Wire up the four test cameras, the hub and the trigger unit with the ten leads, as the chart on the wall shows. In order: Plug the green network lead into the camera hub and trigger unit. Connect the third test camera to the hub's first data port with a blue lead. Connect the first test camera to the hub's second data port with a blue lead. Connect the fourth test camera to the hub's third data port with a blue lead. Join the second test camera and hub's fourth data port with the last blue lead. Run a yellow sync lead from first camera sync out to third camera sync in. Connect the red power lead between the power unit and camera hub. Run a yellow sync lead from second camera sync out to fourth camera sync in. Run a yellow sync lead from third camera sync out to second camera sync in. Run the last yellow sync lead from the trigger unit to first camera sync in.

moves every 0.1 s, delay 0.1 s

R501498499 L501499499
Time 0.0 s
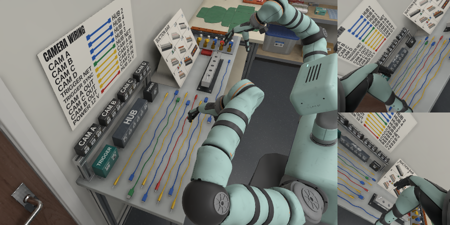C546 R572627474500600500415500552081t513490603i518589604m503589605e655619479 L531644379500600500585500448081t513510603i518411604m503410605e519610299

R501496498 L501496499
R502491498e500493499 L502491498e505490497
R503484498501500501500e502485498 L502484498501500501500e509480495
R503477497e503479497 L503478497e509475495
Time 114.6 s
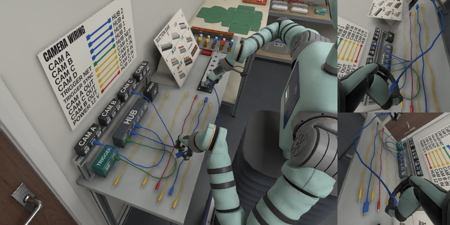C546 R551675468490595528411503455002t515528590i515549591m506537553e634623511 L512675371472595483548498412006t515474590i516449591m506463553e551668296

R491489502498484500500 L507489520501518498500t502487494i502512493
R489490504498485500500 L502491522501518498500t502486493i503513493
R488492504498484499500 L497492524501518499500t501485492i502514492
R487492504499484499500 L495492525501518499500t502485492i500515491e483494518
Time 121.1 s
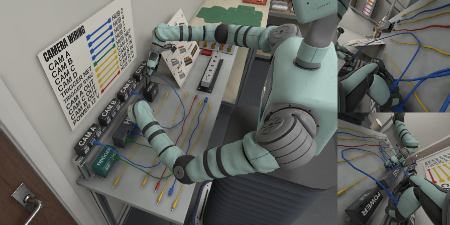C546 R478672483478597508469501405003t514528591i516549591m506538552e565627502 L474699430474596510462500407006t514474591i515449592m506462552e516660346

R501498499 L497499501502500499500
L498498500
R500498499499501500500 L498498500
R498499499497502499500 L498498500m500500501e494494501
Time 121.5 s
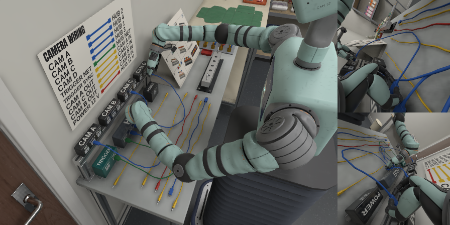C546 R478672483478597508468500405003t514528591i516549591m506538552e565627502 L472699430476596512462502408006t514474591i515449592m506462552e516659347

R497500499497502499500 L498499500e493492500
R498499499498501499500 L498499500t501491496i502509496e494494501
R500498499499501500500 Lt501489495i502510495e496496501
Lt501487494i502511494
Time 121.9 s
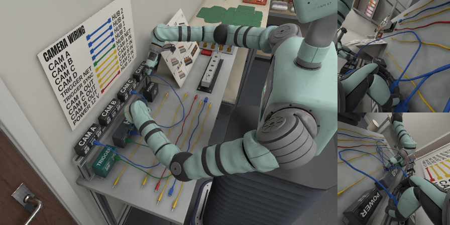C546 R477672483480598504466497406003t514528591i516549591m506538552e564627501 L472699431476596512462502408006t515474591i515449592m506462553e514657346

R500498500500500500500 Lt501486493i502513492
Lt501485492i503514491
Lt501486493i501513492
Lt501484492i499514491
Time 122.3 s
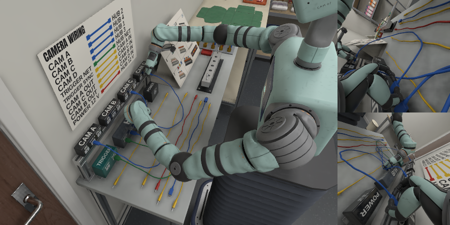C546 R477672483480598504466497406003t514528591i516549591m506538552e563628501 L471699431476596512462502408006t515474591i519450592m506462553e513657346

Lt502483491i501515490
R502499499
R502499499501500500500 Li502515491
R501499499502499500500
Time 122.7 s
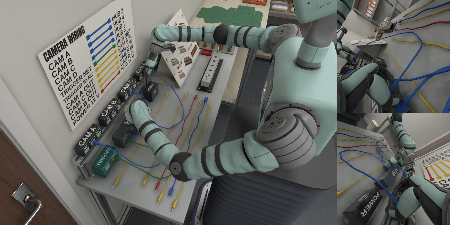C546 R477672483480598504466497406003t515528591i516549591m506538552e564628501 L472699431476596512462502408006t515474591i515449592m506462553e513657346

R500499499502499500500
R499499499502499500500
R498498499
R498498499
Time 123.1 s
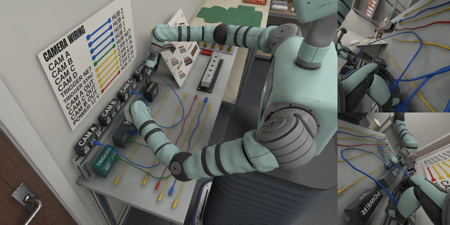C546 R477672483480598507467500405003t515528591i516549591m506538552e563627501 L472699431476596512462502408006t515474591i515449592m506462553e513657346

R498498499
Rt502508497
R499499500t501509496i501492496
Rt501511495i501491495
